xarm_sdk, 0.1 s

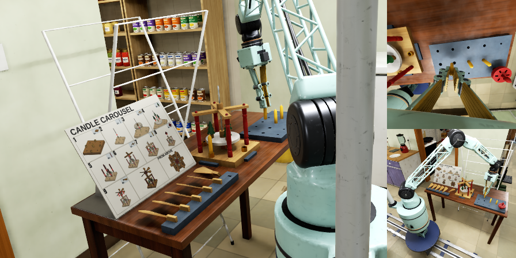R 323 -787 139, -18 9 -98, -47 -88 0, 12. Base. Camera -14 801 579, 37 -87 -31, -93 -36 -11
arm.set_servo_cartesian([323.2, -787.0, 138.9, 180.0, 11.4, -28.0])
arm.set_gripper_position(59)
base.move(0.0, 0.0, 0.0)

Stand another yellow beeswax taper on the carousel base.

arm.set_servo_cartesian([361.7, -769.9, 168.0, 180.1, 12.0, -27.9])
arm.set_gripper_position(0)
base.move(-0.2, 0.0, 0.0)
